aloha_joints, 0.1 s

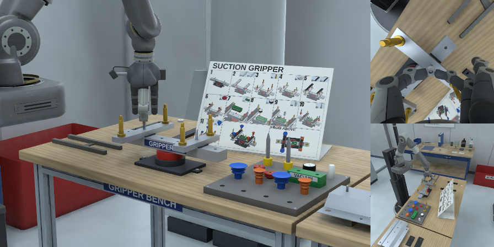R joints 14 30 22 123 -25 34 -38, 508 55 131, 2 5 -100, 65 75 5, 14, tips 0 -23 158, 30 101 174, 0 15 161, -30 100 174. Torso joints 900. Base. Camera -641 -1367 555, 66 71 -24, 73 -68 -1
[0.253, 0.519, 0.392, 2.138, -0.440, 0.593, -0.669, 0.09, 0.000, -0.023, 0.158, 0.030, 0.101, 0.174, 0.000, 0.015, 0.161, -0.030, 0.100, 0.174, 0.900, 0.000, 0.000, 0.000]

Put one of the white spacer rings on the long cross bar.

[0.242, 0.538, 0.381, 2.136, -0.445, 0.574, -0.655, 0.00, 0.000, -0.021, 0.157, 0.030, 0.101, 0.174, 0.000, 0.010, 0.158, -0.030, 0.100, 0.174, 0.900, 0.000, 0.000, 0.000]
